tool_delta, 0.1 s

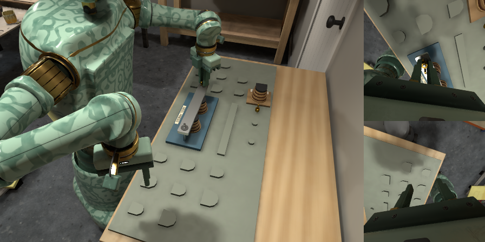R -118 523 335, 0 100 0, -98 0 -20, 60. L 77 584 803, 0 100 0, 58 0 -82, 14. Base. Camera 686, 0 70 71, 100 0 0

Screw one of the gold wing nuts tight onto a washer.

R500500500 L499500499500500500495 B500500500
